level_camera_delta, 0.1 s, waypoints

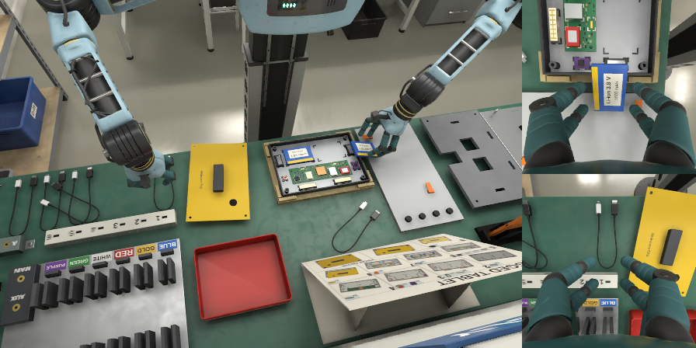R -235 689 397, -6 97 24, 98 0 21, 31, tips 19 -24 131, 19 24 131, -19 24 131, -19 -24 131. L 376 768 580, -31 95 -8, -21 1 98, 61, tips 19 39 131, 19 -39 131, -19 -39 131, -19 39 131. Base. Camera 1631, 4 86 51, 100 -5 0

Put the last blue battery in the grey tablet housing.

R500500500500501501499t500500500i500500500m500500500r500500500 L494517499500500500501t500500500i500500500m500500500r500500500 B500500500
